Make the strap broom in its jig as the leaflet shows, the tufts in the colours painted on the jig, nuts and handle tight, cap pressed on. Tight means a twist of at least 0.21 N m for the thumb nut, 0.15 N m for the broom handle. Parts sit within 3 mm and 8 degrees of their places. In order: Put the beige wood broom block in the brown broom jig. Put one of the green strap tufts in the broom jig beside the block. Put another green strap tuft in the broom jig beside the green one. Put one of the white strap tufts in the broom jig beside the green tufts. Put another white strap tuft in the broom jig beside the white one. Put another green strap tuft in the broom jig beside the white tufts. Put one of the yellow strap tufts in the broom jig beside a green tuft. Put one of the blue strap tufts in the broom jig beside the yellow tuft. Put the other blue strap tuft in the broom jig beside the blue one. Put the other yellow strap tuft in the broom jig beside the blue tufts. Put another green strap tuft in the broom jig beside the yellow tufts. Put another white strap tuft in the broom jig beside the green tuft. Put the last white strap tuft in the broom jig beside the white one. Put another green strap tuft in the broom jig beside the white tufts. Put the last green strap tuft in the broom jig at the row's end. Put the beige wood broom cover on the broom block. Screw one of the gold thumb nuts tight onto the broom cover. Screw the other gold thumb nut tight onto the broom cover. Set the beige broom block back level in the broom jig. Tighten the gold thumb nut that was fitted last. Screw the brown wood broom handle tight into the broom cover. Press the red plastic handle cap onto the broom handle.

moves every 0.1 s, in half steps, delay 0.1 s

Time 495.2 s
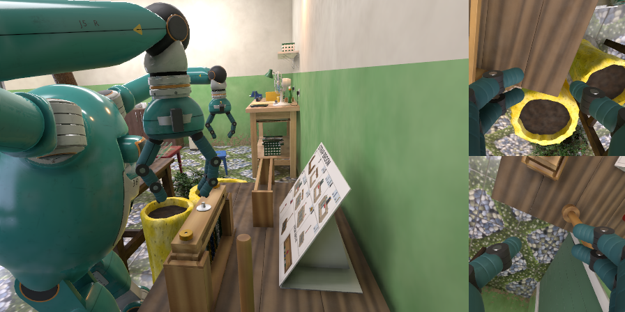C516 R476543353500600500594500535051t500465645i512534646m488533646e420495305 L484556525500600500401500488046t500532645i512469646m488469646e421497566

R519508495500464500500 L497506421500470500500
R518508494500464500500 L497506421500470500500e541490471
R518506494500464500500 L500508420498470499500
R518506494498464499500 L503508420497470500500
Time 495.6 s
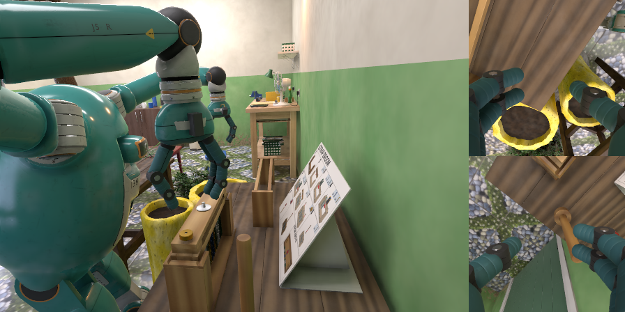C516 R480544352500600500579500562051t500465645i512534646m488534646e423495305 L483558506501600500406501465046t500532645i512469646m488469646e432496558

R519508495498464499500 L503508420499470502500
R519508495500464500500 L500508420500470500500
R518506494500466500500 L499508422500470500500e543490455
R518506494500466500500 L499508422500470500500
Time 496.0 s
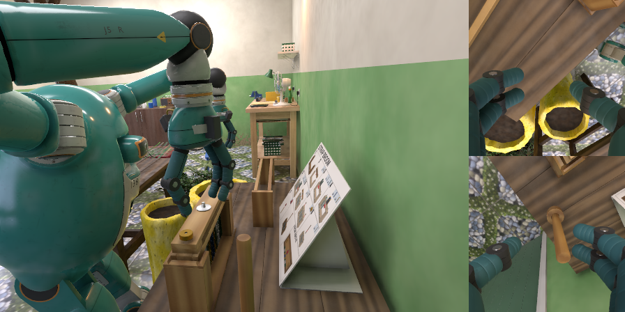C516 R484546351500600500560500580051t500465645i512534646m488534646e425495306 L483559489500600500417500445046t500532645i512469646m488469646e442495549

R519508492500464500500 L498508419500470500500
R521508493500464500500 L498506419498472499500
R518508494500464500500 L500508420498472499500
R518508494500464500500 L500510426499472502500
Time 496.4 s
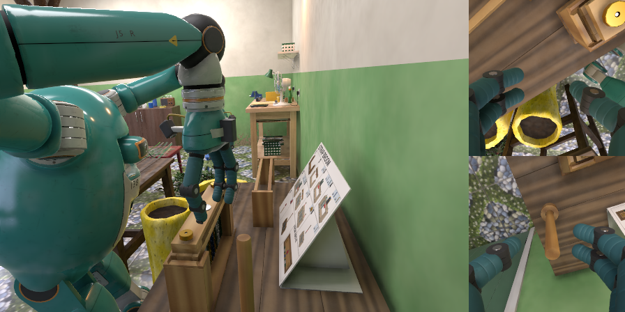C516 R488548349500600500536500593051t500465645i512534646m488534646e428495306 L483561472501600500430500428046t500532645i512469646m488469646e451494537

R518508494500464500500 L499510435499474502500e527494447
R518508494500464500500 L498510445498476499500
R518506494500464497500 L498512452498478499500
R518510494500464500500 L495520455500480500500
